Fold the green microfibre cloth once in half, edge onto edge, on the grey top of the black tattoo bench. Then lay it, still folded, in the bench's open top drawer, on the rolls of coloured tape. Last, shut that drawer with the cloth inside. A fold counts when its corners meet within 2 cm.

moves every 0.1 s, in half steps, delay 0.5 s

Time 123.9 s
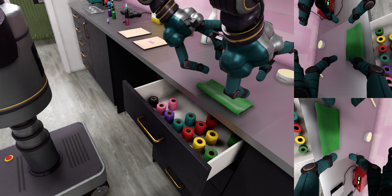C537 R590580381553579530568439541049t500460732i537664706m500538735r463664706e459448320 L566580421572567481433562460048t500539732i537336707m500463735r463336707e428443452

L494492500
R495494502 L494492500
hold
hold
hold
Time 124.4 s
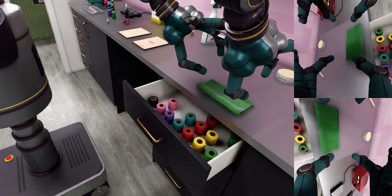C537 R590580380552579531568439541070t500450732i537664706m500548735r463664706e458449318 L566580420572567481432561460069t500550732i537336707m500453735r463336707e427441453

Rt500496501i500498502m500503501r500498502
Rt500482504i500487510m500520504r500487510
Rt500460506i500474519m500536504r500474519
Rt500441500i500463523m500555500r500463523
Rt500452497i500469517m500542497r500469517
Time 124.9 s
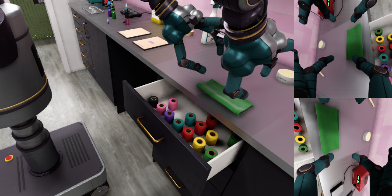C537 R590580381553579531568439541070t500450732i537664706m500548735r463664706e457448318 L566580420572567481432561460069t500550732i537336707m500453735r463336707e427440453

Rt500469494i500478510m500525496r500478510
Rt500489497m500514497
Rt500493497
Rt500495498
hold
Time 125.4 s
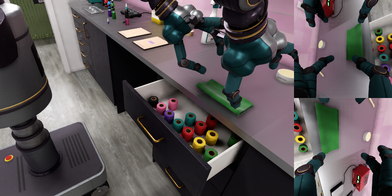C537 R590580381552579531568439541180t500395736i537627731m500603738r463627731e457448318 L566580420572567481432561460069t500550732i537336707m500453735r463336707e427440453

R497496501498494499500t500506500i500494500m500494500r500494500 L491494505t500505500m500495500
R497496501493482501500t500512500i500488500m500488500r500488500 L485490511t500511500m500489500
R497498501488474502500t500511499i500489499m500489499r500489499 L477486521t500514500m500486500
R499498502488470504500t500508499i500490499m500490499r500490499 L472484528
R499500502488470504500t500507500i500489500m500489500r500489500 L464482537e490478524
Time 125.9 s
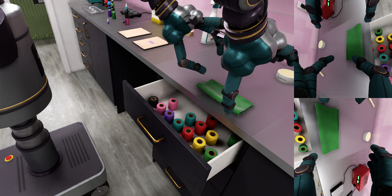C537 R590580381553579531568439541201t500381732i537617735m500617735r463617735e457448318 L566580420572567481432561460069t500550732i537336707m500453735r463336707e427440453

R501498503488472502500t500506500i500488500m500488500r500488500 L458480541e488474530
R500498504488472502500t500507500i500488500m500488500r500488500 L454478546e487472533
R500498504488472502500t500507500i500489500m500489500r500489500 L453478548e485472537
R501500503488472502500t500508500i500488500m500488500r500488500 L455480549e486474540
R499500502488472502500t500508500i500488500m500488500r500488500 L456482547e486474542
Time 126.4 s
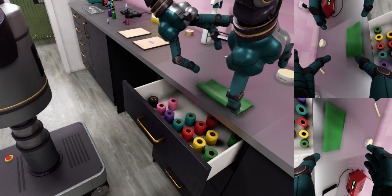C537 R590580381544583534560445558178t500395732i537601735m500601735r463601735e458456314 L561577425572567481433562460096t500563732i537336707m500439735r463336707e425437455

R499498502486472503500t500509500i500488500m500488500r500488500 L454484546500500504500e486476540
R499498504486472503500t500510500i500488500m500488500r500488500 L454484546501498507500
R500498506486472503500t500511500i500488500m500488500r500488500 L453484548502496512500
R499500502486474503500t500511500i500488500m500488500r500488500 L453486548503496514500
R500498504487474501500t500511500i500488500m500488500r500488500 L456486547503494514500
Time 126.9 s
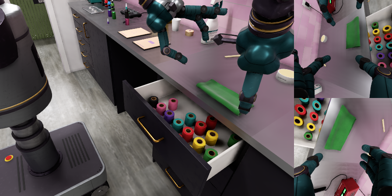C537 R590581381531588535541454579145t500407732i537580735m500580735r463580735e463467314 L549573438573566481433562460098t500565732i537336707m500438735r463336707e419425464

R500498504487472501500t500511500i500488500m500488500r500488500 L456486547503494514500
R500498504486472503500t500511500i500488500m500488500r500488500e532530539 L454488546503494514500
R500498504486472503500t500511500i500488500m500488500r500488500 L452490550504494512500
R500500506486472503500t500511500i500488500m500488500r500488500 L454490551504494512500
R497504507487472501500t500512500i500490500m500490500r500490500 L453490548503496514500
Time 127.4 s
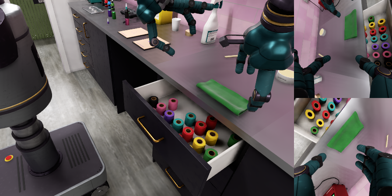C537 R590582382520593531519465592111t500421732i537561735m500561735r463561735e469472321 L538570450568572485429558459098t500565732i537336707m500438735r463336707e412417472

R496508509487472501500t500512500i500495500m500495500r500495500 L455486549503496514500
R495514513486472503500t500512500i500497500m500497500r500497500 L453488548503494514500
R493520519486472503500t500513499 L454490546504494512500
R493522519484472502500t500513499 L456490545504494512500
R491524516485472500500t500502499i500498500m500498500r500498500 L460490542504496512500
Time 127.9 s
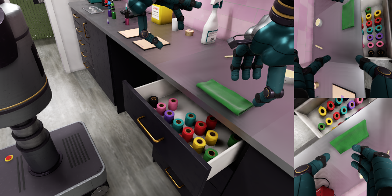C537 R590583382510596526497475597080t500436732i537545735m500545735r463545735e475476328 L528568461561578490426552457099t500565732i537336707m500438735r463336707e407411477

R490520520487472501500t500501500i500499500m500499500r500499500 L464490535503496510500
R491522518484472502500t500501500 L472492528503496508500
R491520518486472503500t500506499i500498499m500498499r500498499 L479494520501498507500
R491516516488478502500t500501500i500501500m500501500r500501500 L489494513
Rt500501500i500500501m500499500r500500501
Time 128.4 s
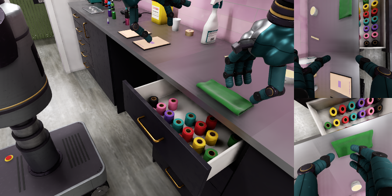C537 R589589386501599515469486594057t500454732i537540735m500540735r463540735e482480340 L516566474553585495423545455099t500565732i537336707m500438735r463336707e400405485

R497496503t500504500i500498500m500498500r500498500 L496496500
Rt500500501i500499500m500500501r500499500
Rt500501501i500501500r500501500
Rm500502500
hold
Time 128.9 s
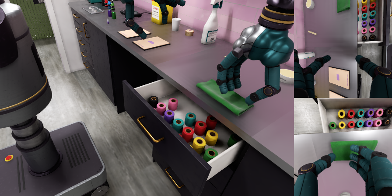C537 R588595389497600505451494587055t500456731i537539735m500539734r463539735e486483349 L512566479549587496422542454099t500565732i537336707m500438735r463336707e397404488

R498496499 L500500500
hold
R498498499
L497496501
hold
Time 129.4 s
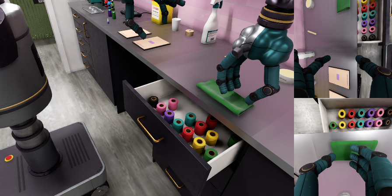C537 R588595389497600505451494587053t500457732i537539735m500539735r463539735e486483349 L511566479549587496422542454099t500565732i537336707m500438735r463336707e397404488

hold
R496500499
R494508493498498499500
R493516491
R494520493
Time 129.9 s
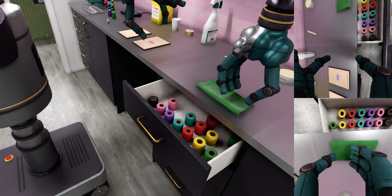C537 R588595389497600505451494587054t500457732i537539735m500540734r463539735e486483349 L512566479549587496422542454099t500565732i537336707m500438735r463336707e398404488

R495520496
R496518499
R497512501
R497506501
R496502500
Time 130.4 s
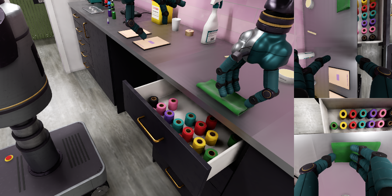C537 R587599387497600504450495587054t500457732i537539735m500540734r463539735e486484348 L512566479549587496422542454099t500565732i537336707m500438735r463336707e398404488

hold
Rt500500499
hold
hold
Ri500501500r500501500
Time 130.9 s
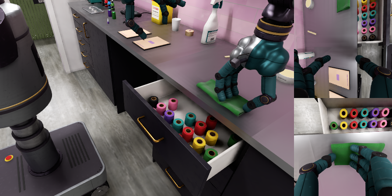C537 R587602387497600504450495587054t500458732i537539735m500540734r463539735e487486349 L512566479549587496422542454099t500565732i537336707m500438735r463336707e398404488

hold
Rt500499501
Ri500500499
Rt500504501i500496500m500495500r500496500
R497502501t500500501i500501500m500501500r500501500
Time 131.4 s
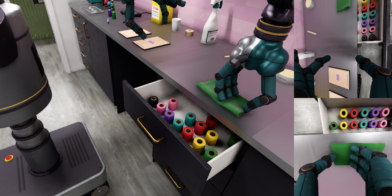C537 R587602387497600505450495587053t500458731i537540735m500540734r463540735e487486348 L512566479549587496422542454099t500565732i537336707m500438735r463336707e398404488

Rt500504499i500498500m500498500r500498500
R496500500t500508497i500495499m500496499r500495499
Rt500511497i500494499m500494499r500493499
Ri500495499
R496500499t500506499i500496499m500496499r500496499
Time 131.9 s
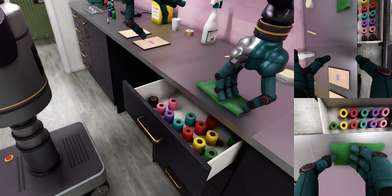C537 R587602387497600504450495587050t500459732i537538734m500538734r463538734e487486349 L512566479549587496422542454099t500565732i537336707m500438735r463336707e398404488

Rt500504500i500496500m500496500r500496500
R496500499t500504500i500496500m500496500r500496500
Ri500496500m500496500r500496500
R496502499t500504500i500496500m500496500r500496500
Ri500496500m500496500r500496500
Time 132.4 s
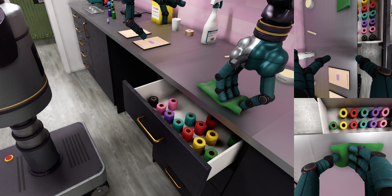C537 R587603387497600505450495587035t500469729i537533733m500533733r463533733e487487349 L512566479549587496422542454099t500565732i537336707m500438735r463336707e398404488

Rt500503500r500496500
Rt500503500i500496500m500496500r500496500
R499500497t500503500r500496500
Rt500503499i500497500m500497500
R497502497t500503499i500497500m500497500r500497500
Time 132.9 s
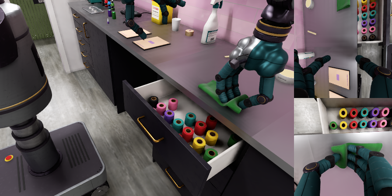C537 R587603388497600505450494587025t500475729i537528733m500528733r463528733e487487349 L512566479549587496422542454099t500565732i537336707m500438735r463336707e398404488

Rt500503500i500497500m500497500r500497500
Rt500503500
Rt500503500i500497500m500497500r500497500
Ri500497500m500497500r500497500
Rt500503500i500497500m500497500r500497500
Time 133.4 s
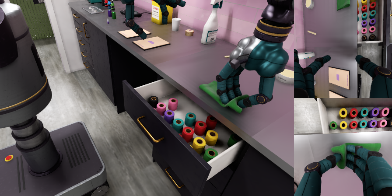C537 R587603387497600505450494587018t500478729i537524733m500524733r463524733e487487349 L512566479549587496422542454099t500565732i537336707m500438735r463336707e398404488

R497496501500500500500i500497500m500497500r500497500
R494484500t500503500
R489466500502500501500t500503499i500497500m500497500r500497500
R484444502506500502500t500504499m500497500r500497500
R480428507509498506500i500498500m500496499
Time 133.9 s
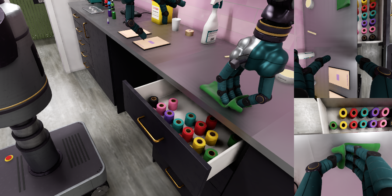C537 R587603387497600505450494587011t500481729i537520733m500521733r463520733e487487349 L512566479549587496422542454099t500565732i537336707m500438735r463336707e398404488

R475418514509498506500t500504499i500498500r500498500
R467416523509498506500i500498500m500496499r500498500e493472491
R460412531507500505500e490466487
R452410535506500507500t500504499i500498500m500495499
R443410540508500507500r500499500
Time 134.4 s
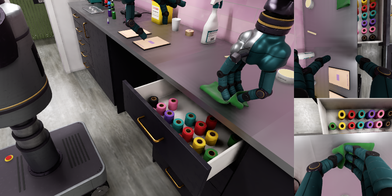C537 R586596388496600508450492586007t500484729i537517733m500519734r463517733e485483346 L512566479549587496422542454099t500565732i537336707m500438735r463336707e398404488

R436416541508498507500
R425428541508498507500t500504499i500499500m500494499r500498500
R415444540e477462478
R408464537t500505499i500498500m500494498e471466471
R404480535m500493498r500499500
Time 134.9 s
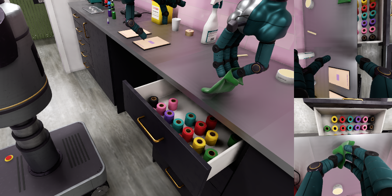C537 R575573396493599514450485585005t500485729i537514733m500519734r463514733e479467339 L512566479549587496422542454099t500565732i537336707m500438735r463336707e398404488

R401492532
R402498530t500506498i500498499r500498499
R402500530
R402502530r500498500e478482480
R407518528m500492497e484494481
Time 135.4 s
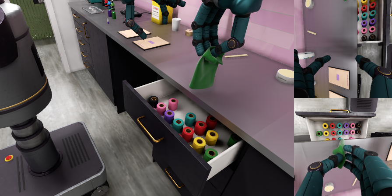C537 R554562406492598516450482585004t500486730i537513733m500519735r463513733e469452331 L512566479549587496422542454099t500565732i537336707m500438735r463336707e398404488

R418538523e495508485
R437560518i500499500
R461574512
R480584507
R490586503t500506498m500491497e531562497
